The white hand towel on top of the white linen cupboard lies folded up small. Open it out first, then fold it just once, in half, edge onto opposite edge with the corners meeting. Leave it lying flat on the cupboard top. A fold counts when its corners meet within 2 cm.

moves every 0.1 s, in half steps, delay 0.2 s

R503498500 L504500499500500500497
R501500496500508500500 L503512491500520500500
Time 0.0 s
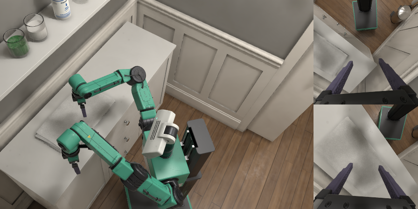C558 R436840449500600500526500403080e503797477 L443813364500600500526500403080e507783341

R501502490501520501500 L503532483501552501497e499492435
R501504487503528503500 L501542476500572503500e497496419
R501502484500530503500 L498544473501578504497e496504432
R501504487500532503500 L497546477501578504500e496508446
R501504490500532503500 L494546483500578506497e496512452
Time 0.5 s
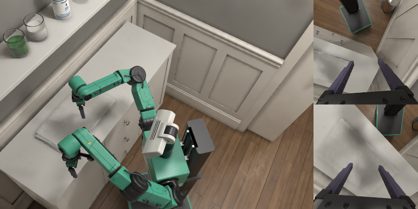C558 R436841446499600500504501400080e503796476 L442823359498600501472500404071e507782327

R501504490500530503500 L491544483500578506500e492516456
R501504487500530503500 L488544483502578507497e492520459
R500504486501530501500 L486546483500578508500e492522462
R500504486501530501500 L484546485499576510497e490526465
R500504489500530503500 L480544489499576513500e490526468
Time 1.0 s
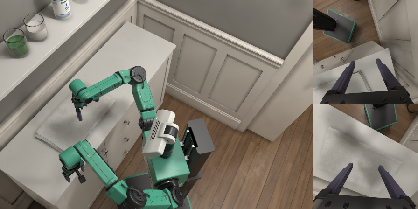C558 R435842444497600502475501403080e503793475 L439835355494600504415497448063e506787315

R501504490500530503500 L477542492499576516497e490528470
R503504489503530503500 L474540492497576517500e488530472
R501504487503530503500 L472540492495576517497e487532476
R500504486500530503500 L469540492495576520500e488530478
R501504487500530503500 L467540496493576521497e491530480
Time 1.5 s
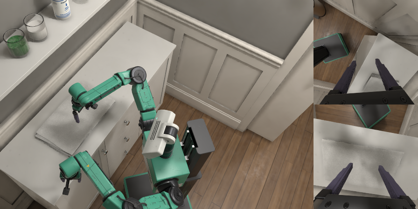C558 R435844441496600504451502413080e503790472 L432846353485599508402485510056e503795307

R501504490500530503500 L466538498492574523500e490530482
R503504489500530503500 L462534499492572526497e491532483
R501504487500530503500 L459532499491572527500e491532486
R501502487501530501500 L459532502489572528497e489534489
R500502489501530501500 L456530502486572531500e491530489
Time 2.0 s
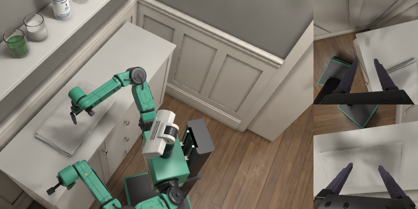C558 R434846438496600506428501430080e503787469 L421857353473595515436471571050e500803302

R500504489500530503500e493494490 L453528502484570534497e491530492
R503504491500522503500e493502496 L452524504482566536500e491530494
Re496502499 L452522506482566538497e491532494
R501498499500502500500 L451520508481564540500e491530497
L448516505477562541500
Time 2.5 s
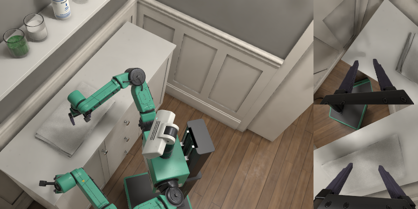C558 R434847436496600508415500447080e502785467 L408865354458587524503475597041e498811300

L452520506478554540500
L460528506482544533500
L476534502490528521500
L492536500496512510500
L500532497
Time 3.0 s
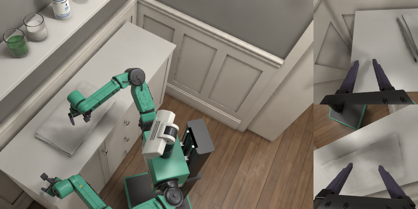C558 R434847436496600508415501447080e502785467 L397873356445577532550500586041e496819301

L503526500
L503516500
hold
R500500500
L503512500
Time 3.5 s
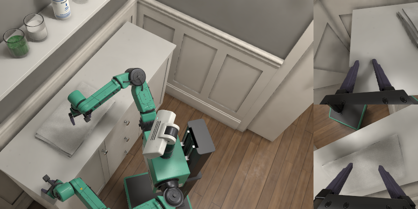C558 R434847436496600508415500447080e502785467 L397876356444576533551500586041e495822301

hold
R500512497500492500500 L503494500500500500500
R498534493500478500500 L504468499501500501500e504484496
R500550492500468500500 L507440493504498507500e514472483
R503550491499466501500 L517432486506498511500
R503550489499466501500 L518450487504500510500
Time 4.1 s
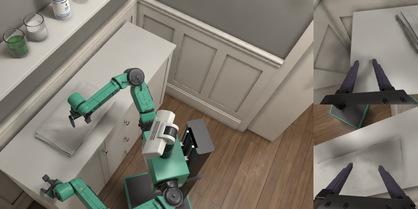C558 R433854435495600507423501436080e501788468 L397870355442574534550500586041e497819298

R501552490501466501500 L510476493
R498552490501468501500
R497550492500470500500
R500546494499480501500
R503540497499492501500
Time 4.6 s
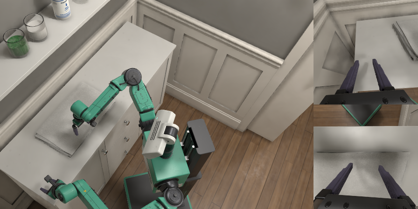C558 R433868432493600505446501416080e497793471 L399864354439571535550500587041e500817295

R510524487 L506498500501500501500
R518510470
R523502459
R525500454
R525500454
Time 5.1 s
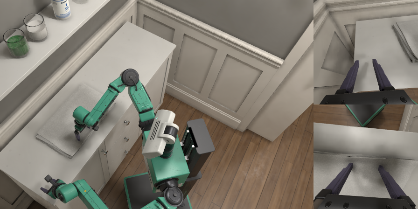C558 R435874427492600505449500414080e495793470 L399864354439571535550500587041e500817294

R523500456 L501498499
R523500456
R525500454499500499488
R509480459
R485448466500500500490e483500483
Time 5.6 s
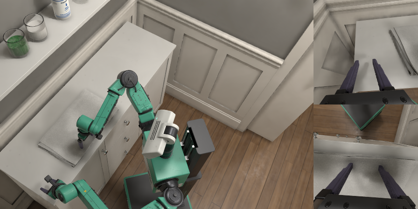C558 R441874415492600505449500414070e493789464 L399864354439571535550500587041e500817294

R457440464500500503500e467510479
R434458456501500504493e446518461
R421472446503500506500e435524446
R420474442504500507492e437530442
R424474446503500508500e445526439
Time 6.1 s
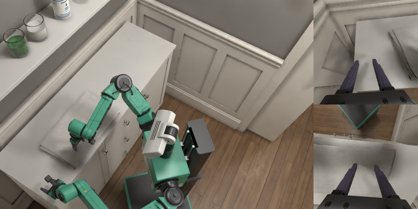C558 R428863404490599507449501414053e483791455 L399864354439571535550500587041e500817294

R427476449502498507500e451530439
R441480460502498507500e454546453
R470490479e471538478
R490496496
hold
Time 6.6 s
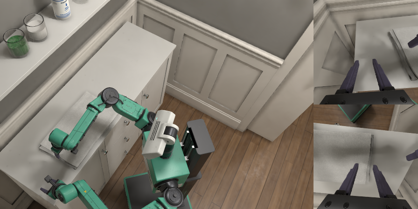C558 R412858392486599509450501413045e471800443 L399864353439571536550500587041e500817294

hold
R503498500
hold
hold
L504498499
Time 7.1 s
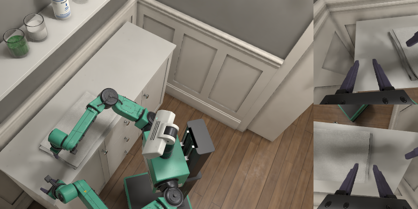C558 R411858393485598509450500413045e471800443 L399864353439571536550500587041e500817294

hold
hold
hold
R499534507
R496568513
R497568511
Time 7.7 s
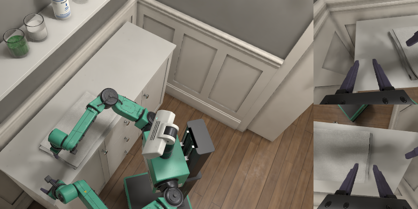C558 R411858393485598509450500413045e470801443 L399864353439571536550500587041e500817294

R497548506
R501534501
R504526501
R503514500
R503504500
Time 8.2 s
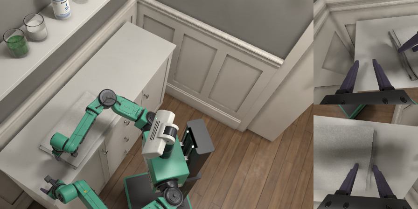C558 R410873395485598509450501413045e469805445 L399864353439571536550500587041e500817294

hold
R503500500500500500490
R503500500500500500490
R503500500499500501490
R501500499499500501490
R501500499499500499490
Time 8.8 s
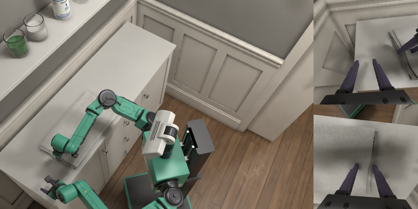C558 R410874395485598509450501413035e469806445 L399864353439571536550500587041e500817294

R501500499499500499490
R501500499500500500490
R501500499500500500490
R501500499499500501492
R501500499499500501492
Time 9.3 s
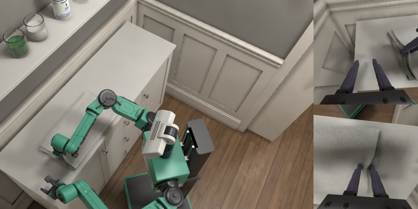C558 R410874395485598509450501413016e469806445 L399864353439571535550500587041e500817294

R501500499500500500495
hold
R501496501
R504470507
R509442514e510488515
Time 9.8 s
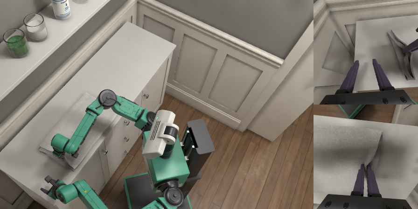C558 R410874395485598509450501413007e469805445 L399864353439571536550500587041e500817294

R512428520
R512430520
R509456511 L503498500
R503484503
hold
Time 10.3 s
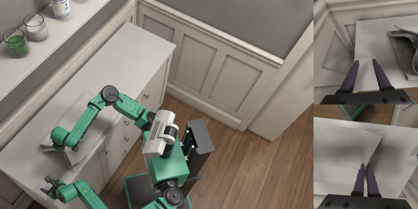C558 R412859399485598509450500413006e472801449 L399864353439571535550500587041e500817294

hold
hold
hold
R506496500
R506496500
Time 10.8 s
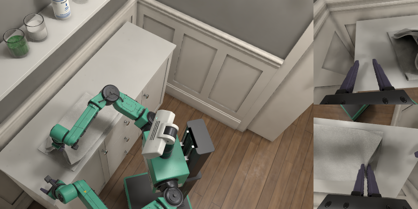C558 R412859399485599509450500413006e472801448 L399864353439571536550500587041e500817294

hold
hold
hold
R515462525499502499500 L500498511501500501500
R528426552497502497500 L499498521501500504500
R532412567496500496500 L499496527501500504500
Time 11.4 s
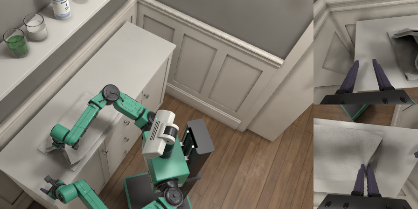C558 R413856401486599509450501414006e473800450 L399864354439570536550500587041e500817294

R534418572497500494500 L499498527501500504500
R535436581497500492500 L496500524503500506500
R537454591497500489500 L496500521503500506500
R538462598496500487500 L496498521504500504500
R541462601496500487500e542500540 L496498524504500504500
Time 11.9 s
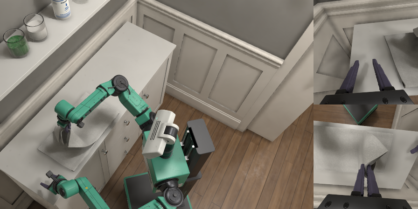C558 R422838421491600504450499413006e483798464 L397864361436567537550500586041e498818297

R543464600496500487500e547490532 L498498525501500504500
R544466598496500490500e547492529 L498498523501500504500
R547474598497502492500e546500530 L497498520503500506500
R550482598497502492500e546506530 L498498523503500506500
R551486600498500493500e548500525 L498498523503500506500
